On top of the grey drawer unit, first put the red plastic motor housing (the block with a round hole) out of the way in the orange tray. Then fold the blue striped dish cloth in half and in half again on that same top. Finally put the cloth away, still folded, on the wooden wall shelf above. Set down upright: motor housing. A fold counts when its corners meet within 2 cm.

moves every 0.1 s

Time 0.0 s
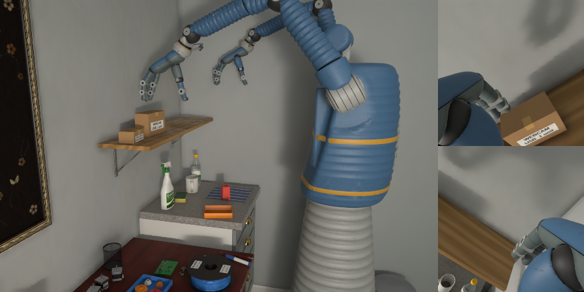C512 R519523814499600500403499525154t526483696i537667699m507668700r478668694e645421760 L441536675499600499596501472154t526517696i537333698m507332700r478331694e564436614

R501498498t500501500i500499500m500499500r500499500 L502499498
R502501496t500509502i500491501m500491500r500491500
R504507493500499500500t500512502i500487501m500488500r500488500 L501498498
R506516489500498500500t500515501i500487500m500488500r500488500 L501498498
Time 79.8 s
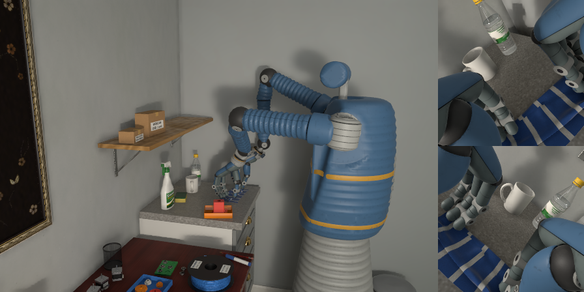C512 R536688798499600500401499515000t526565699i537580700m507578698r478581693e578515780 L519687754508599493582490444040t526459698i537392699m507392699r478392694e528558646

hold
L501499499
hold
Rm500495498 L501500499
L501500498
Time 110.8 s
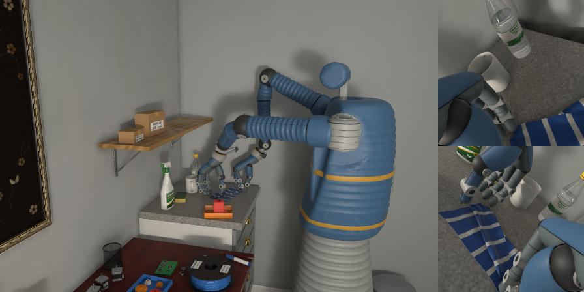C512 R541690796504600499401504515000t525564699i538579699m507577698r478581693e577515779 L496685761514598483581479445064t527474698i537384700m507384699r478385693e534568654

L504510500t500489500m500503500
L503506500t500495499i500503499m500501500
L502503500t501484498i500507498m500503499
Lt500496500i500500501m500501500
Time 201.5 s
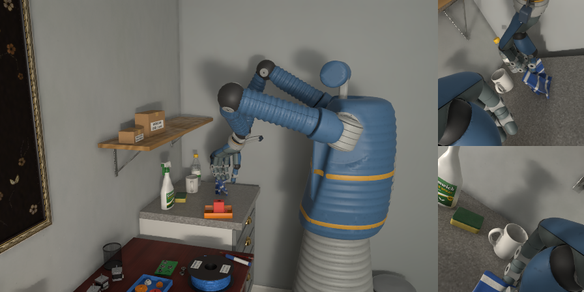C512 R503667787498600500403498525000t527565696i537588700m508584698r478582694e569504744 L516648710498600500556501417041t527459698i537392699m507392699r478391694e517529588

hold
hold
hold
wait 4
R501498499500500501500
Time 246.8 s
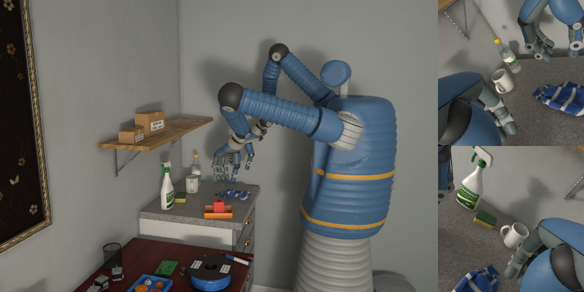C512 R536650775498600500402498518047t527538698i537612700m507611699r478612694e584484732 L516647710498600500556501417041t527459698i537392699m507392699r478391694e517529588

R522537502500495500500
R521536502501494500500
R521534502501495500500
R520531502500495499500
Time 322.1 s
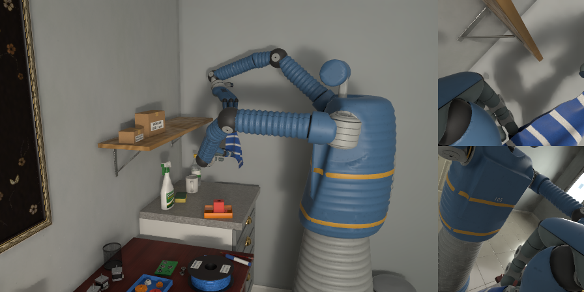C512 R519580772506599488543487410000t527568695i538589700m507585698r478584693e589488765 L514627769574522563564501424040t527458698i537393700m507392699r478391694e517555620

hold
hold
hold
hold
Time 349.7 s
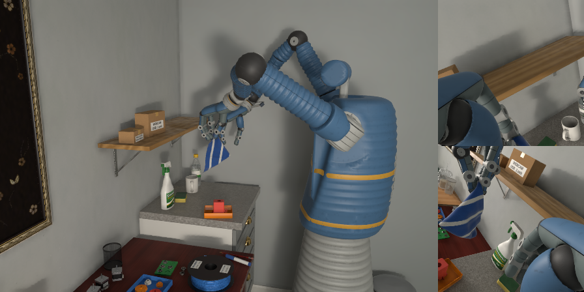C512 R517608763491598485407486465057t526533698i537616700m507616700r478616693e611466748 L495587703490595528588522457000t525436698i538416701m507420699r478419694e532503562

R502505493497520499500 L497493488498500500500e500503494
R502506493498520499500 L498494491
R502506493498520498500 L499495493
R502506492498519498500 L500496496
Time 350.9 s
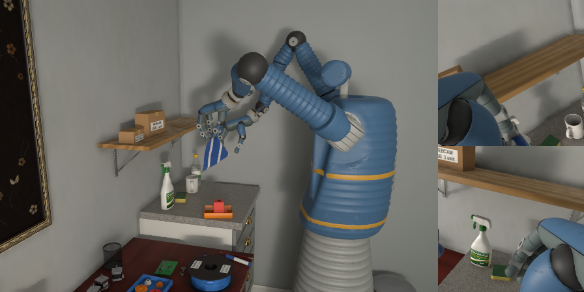C512 R517617755481592466404489525057t526533698i537616700m507616700r478616693e608467744 L494585700490596527588521457000t525436698i538416701m507420699r478419694e533503559

R501515483483510503500
R501515484484510503500
R501514486486509503500
R501511488489507502500
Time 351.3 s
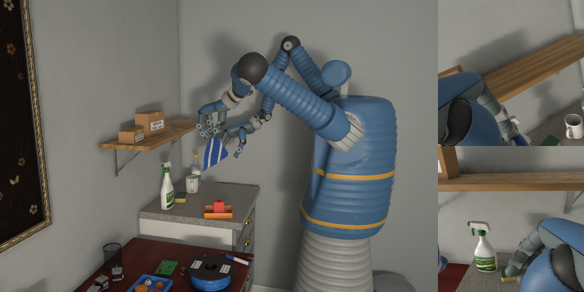C512 R516622749471582451409492540057t526533698i537616700m507616700r478616693e602472752 L494585700490596527588521457000t525436698i538416701m507420699r478419694e533503559

R501508490492505501500
hold
R501501497498501500500
hold
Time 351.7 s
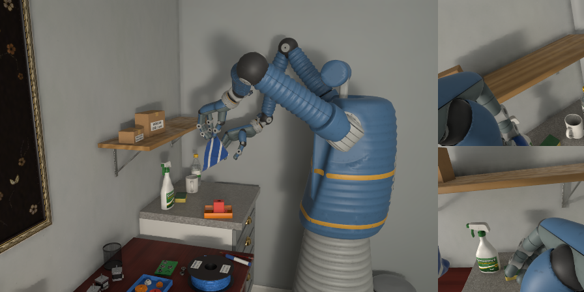C512 R516624747469579447410493543057t526533698i537616700m507616700r478616693e600475755 L494585700490596527588521457000t525436698i538416701m507420699r478419694e533503559

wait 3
L501499499
L501499500
hold
hold
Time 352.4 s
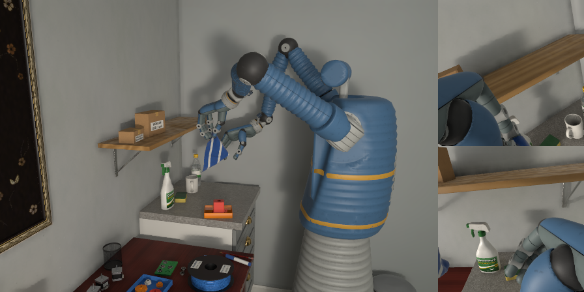C512 R516624747469579447410494543057t526533698i537616700m507616700r478616693e600475755 L494585700490596527588521457000t525436698i538416701m507420699r478419694e533503559

hold
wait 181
R501499498499500500500 L501499498500501501500
R500499498498500501500 L501499498500504501500
R499500498497499501500 L501499498500507500500
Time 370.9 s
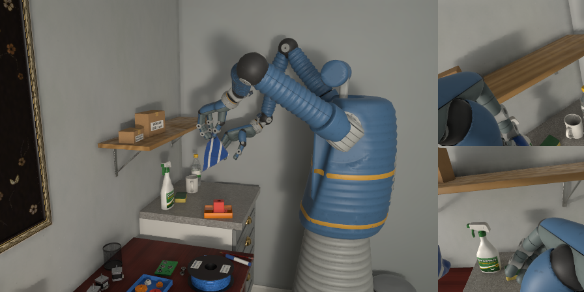C512 R516624746469578446410494543057t526533698i537616700m507616700r478616693e600475756 L494586700490596527587522455000t525436698i538416701m507419699r478419694e533503559

R499500498497499501500 L501499498500510500500
R499501499496499501500 L501499498500512500500
R499501499495499502500 L501499497501514500500
R498500499495499502500 L502499497501515500500
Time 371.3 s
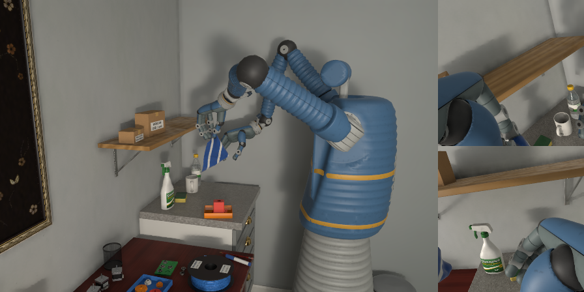C512 R515625746469575442409495542057t526533698i537616700m507616700r478616693e599477761 L494586699494596528579521443000t525436698i538416701m507419699r478419694e533506554

R498500499495498502500 L502499497501515500500
R498500499495499502500 L502499497501515500500
R499501499495499502500 L501499497501515500500e493518491
R498501499494499502500 L501499497501515500500e492520493
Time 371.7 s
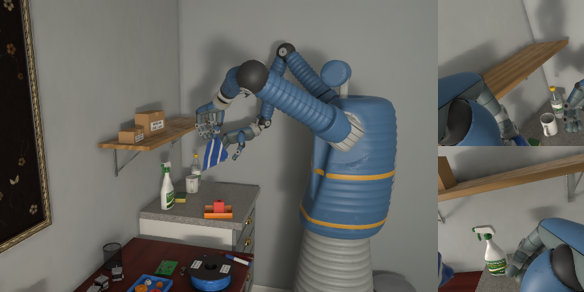C512 R514625746468571437409495541057t526533698i537616700m507616700r478616693e599481768 L495586699499596528567521429000t525436698i538416701m507419699r478419694e532510549

R498500499495499502500 L501499498501515500500e490522494
R498500500495499501500 L501499497501515500500e490523496
R499500499495499501500 L501499498501515499500e488525497
R498501499494499502500 L501499497500515499500e487528499
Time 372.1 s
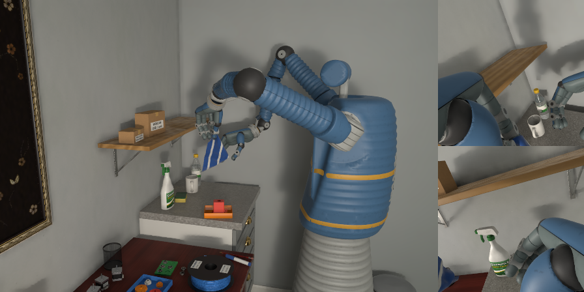C512 R513626745468566432408497539057t526533698i537616700m507616700r478616693e600484775 L495586698505596528553521418000t525436698i538416701m507419698r478419694e530516547

R498501499494498502500 L501499497500515499500e486530500
R498501499495499502500 L502499497500515500500e486532502
R498501499495499502500 L502500498501515500500
R498500499495499502500 L502500498501515500500
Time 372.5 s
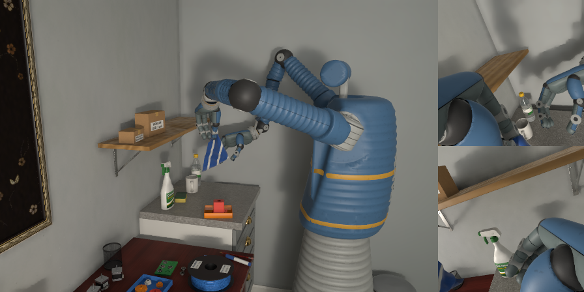C512 R512626745468561427408497538057t526533698i537616700m507616700r478616693e599488781 L495586697510596526537521410000t525436698i538416701m507419699r478419694e526525546

R498500499495499502500 L502500498501515499500
R498501499495499502500 L502500498500515499500
R498501499495499502500 L502500498500515499500
R498501499495499502500 L502500498500515500500
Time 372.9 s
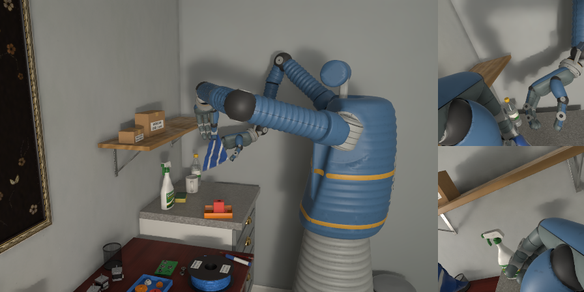C512 R510627744468556423407497537057t526533698i537616700m507616700r478616693e599493786 L495587697515596524520521404000t525436698i538416701m507419699r478419694e523533548

R498501499494499501500 L502499498500515500500
R499501498494499501500 L502499498500515500500
R499500498495499502500 L502500498500515499500
R499500498495499502500 L502500498500515499500e488521524
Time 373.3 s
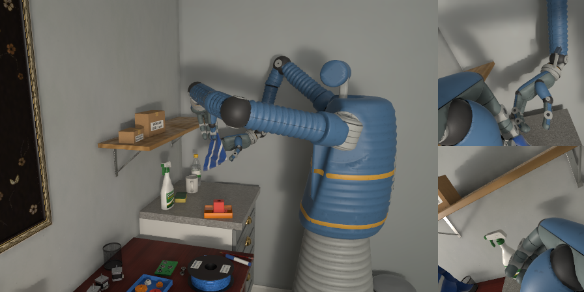C512 R510627744468550419406498535057t526533698i537616700m507616700r478616693e599498791 L495587697519596522502521402000t525436698i538416701m507419699r478419694e520539552

R498501498495499502500 L502500498500515499500e488519526
R497501498495499502500 L502500498500515500500e489517527
R498501499495499502500 L502500499499515500500e490513529
R498501499495499502500 L503500499499515500500
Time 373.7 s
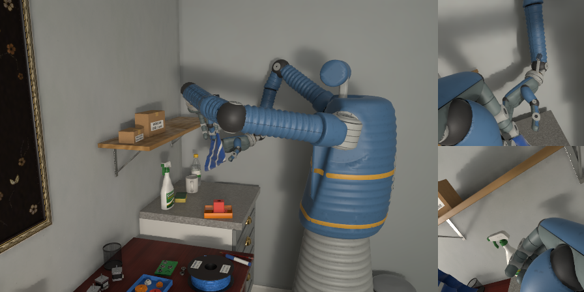C512 R508628744469544416406498534057t526533698i537616700m507616700r478616693e598502795 L495587696522596518485522404000t525436698i538416701m507419699r478419694e517544559

R499500499495499502500 L503500499499514500500
R498500499495499501500 L503499498499513500500
R499500498496499501500 L502499498499512500500
R499500498497499501500 L502498498499510500500
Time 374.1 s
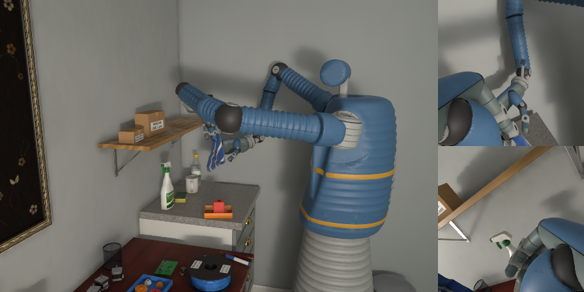C512 R508628743470539413405499532057t526533698i537616700m507616700r478616693e597507798 L496587696525596514470521407000t525436698i538416701m507419699r478419694e515546566

R499500498498500501500 L501499498499507500500
L501499498499504500500
hold
R502498498500500500500
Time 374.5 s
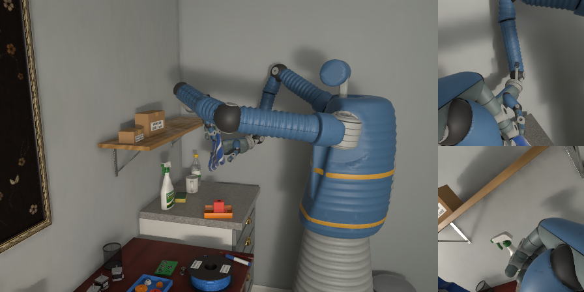C512 R507628743469537412405498532057t526533698i537616700m507616700r478616693e596508799 L496588696526596512465521409000t525436698i538416701m507419699r478419694e514546570

hold
hold
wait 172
R497498497500499500500t500502500i500498500m500498500r500499500
R492498496499497500500t501503500m500499500r500496500
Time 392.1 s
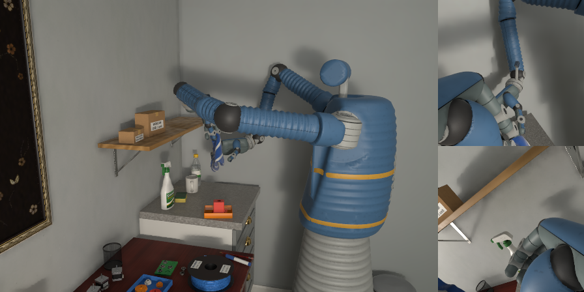C512 R507628743470537412405499532056t526534698i537616700m507616700r478616693e596508799 L496588696526596512465521409000t525436698i538416701m507419699r478419694e514546570

R486499495499494500500t501510499i500495499m500497499
R482499494499493500500t500502500i500499500m500499500
R479498491499491500500t500507499i500495499m500497499
R477498489498490500500t500498500i500500501m500498500
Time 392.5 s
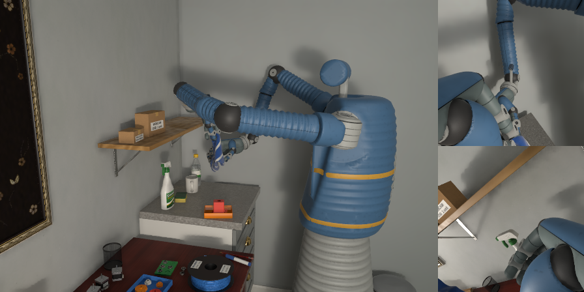C512 R502628741477535409403499524047t527540697i537612699m507613699r478613693e592511797 L496588696525596512465520409000t525436698i538416701m507419699r478419694e514546570

R478498488498489501500t500503500i500498500m500499500
R479497487498490501500t500497501i500501501
R482497486498490501500i500501500 L502498498501500500500
R484497485498490500500i500501500
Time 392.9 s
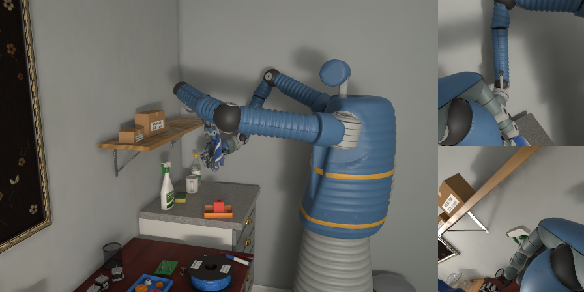C512 R495628737491533406400500510046t527539698i537611700m507612699r478612693e585517792 L496588696525596512465521409000t525436698i538416701m507419699r478419694e514546570

R485498484498490500500
R487499483498490501500t500499500
R489499483498490501500
R491499483498490501500 L501499499
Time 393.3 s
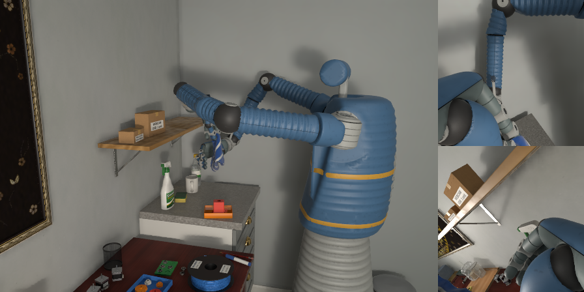C512 R491628732504530405400499496048t527538698i537612700m507612699r478612693e578523787 L496587696525596513465521409000t525436698i538416701m507419699r478419694e514546570

R494499482498490500500
R496501482498490500500
R499503481498491500500
R500504483498492501500
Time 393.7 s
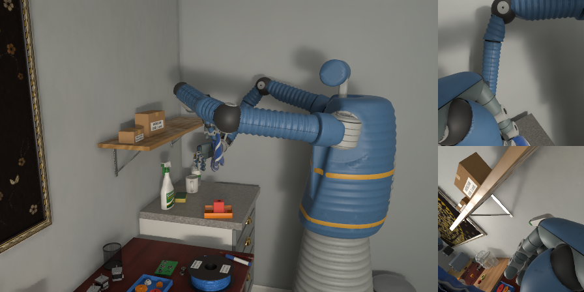C512 R489629726517527405402499483048t527538698i537612700m507612699r478612693e572529783 L496588696525596512465521409000t525436698i538416701m507419699r478419694e514546570

R502504486498494501500
R502503490499495501500
R503501494
hold
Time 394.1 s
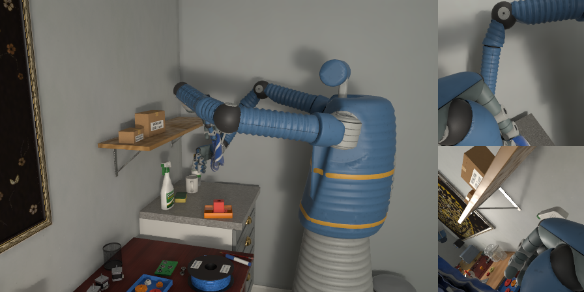C512 R490630722523526406403498475048t527538698i537612700m507612699r478612693e569533780 L496588696525596513465521409000t525436698i538416701m507419699r478419694e514546570

hold
hold
hold
hold
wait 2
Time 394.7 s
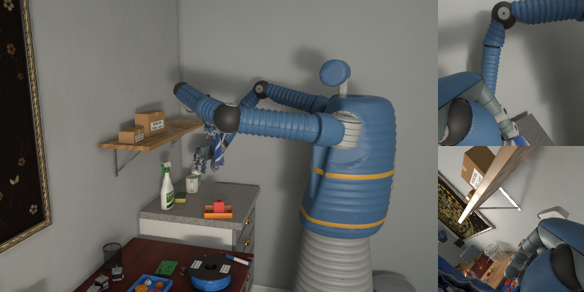C512 R490630722523526406403498476048t527538698i537612700m507612699r478612693e569533780 L496588696526596513465521409000t525436698i538416701m507419699r478419694e514546570

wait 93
R501498500500499499500t500502500i500499500r500498500
R501498499501499498500t500506499i500496499m500499500
R500498499501497497500t500502500i500499500m499500500
R500498497502497496500t500506499i500497500m500498500
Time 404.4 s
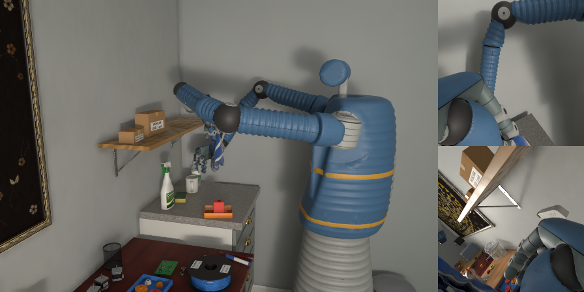C512 R490630722525526407403501474043t527542698i537610699m507612699r478611693e569533779 L496588696526596512465521409000t525436698i538416701m507419699r478419694e514546570

R500498497502495495500t500499500i500501500m500500501
R500498496503495494500t500504500i500498500m500498500
R500498495503494494500t500497501i500501500
R499499494503494494500
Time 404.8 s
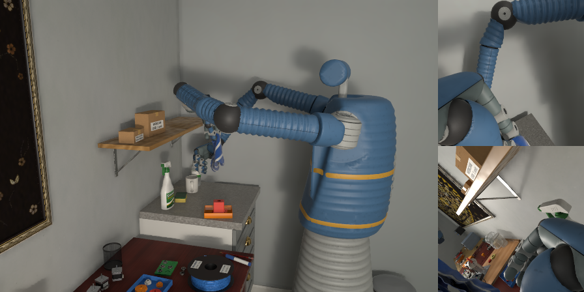C512 R490630721533527409406508468041t527543698i537609700m507610699r478611693e566533775 L496588696525596512465521409000t525436698i538416701m507419699r478419694e514546570

R499499494503494495500
R500499494503495494500
R500499493503495494500
R500499492503495494500
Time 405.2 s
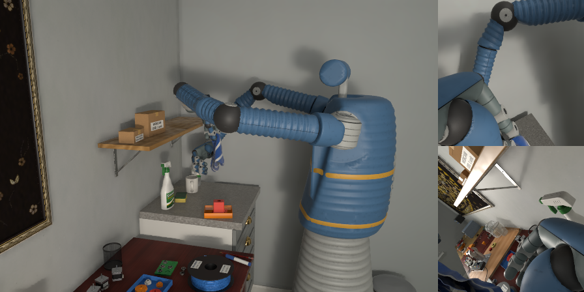C512 R490630720541527413409516462043t527541698i537610700m507610699r478611693e564534771 L496588696526596512465521409000t525436698i538416701m507419699r478419694e514546570

R499499491503494495500
R500500491503494495500
R503500489502495495500
R506501485502496495500
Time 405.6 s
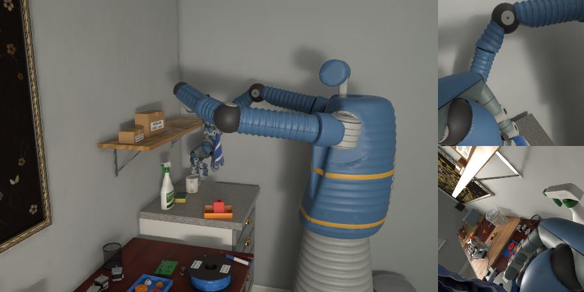C512 R490631717549527417413523457043t527541698i537610700m507610699r478611693e561536766 L496588696525596512465521409000t525436698i538416701m507419699r478419694e514546570

R510503483502496496500
R511503482502496497500e494511491
R511503485501497497500
R509502489
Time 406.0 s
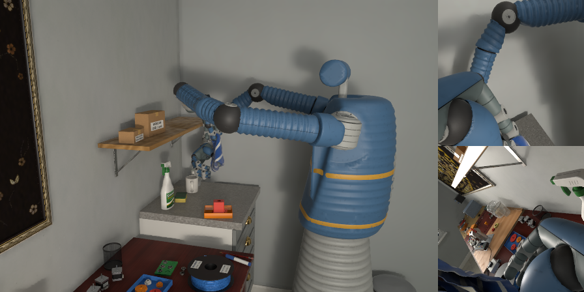C512 R493632711553526419416528453043t527541698i537610700m507610699r478611693e560536762 L496588696526596513465521409000t525436698i538416701m507419699r478419694e514546570

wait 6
R502499500
hold
hold
hold
